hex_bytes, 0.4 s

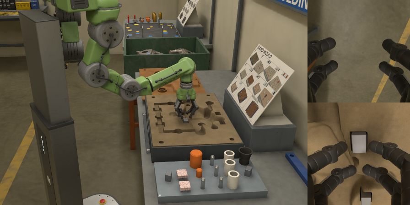R 157 774 1470, 2 100 2, -100 2 -7, 27, tips 18 -22 145, 18 21 146, -18 13 143, -18 -11 142. L -507 695 1978, 0 100 0, -97 0 -26, 63, tips 18 39 147, 18 -39 147, -18 -39 147, -18 39 147. Base. Camera 891, 0 43 90, 100 0 0

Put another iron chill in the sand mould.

AEB6EF7108087C0A90B028007FD80580081C80D80083F8128007AB8187FB80280380080080080C800800800800800800800800800800800800800800800
